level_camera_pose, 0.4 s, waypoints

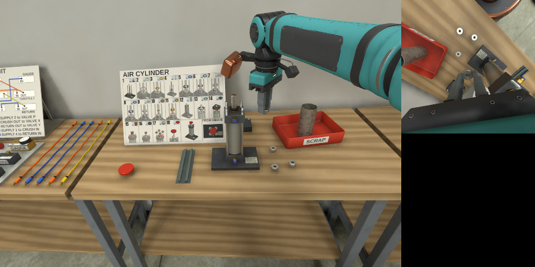R 169 347 642, 0 100 0, -68 0 -74, 22. Base. Camera 539, -5 56 83, 100 9 0
R542587411500600500432500426022 B500500500

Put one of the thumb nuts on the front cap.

R528572416500600500475500403000
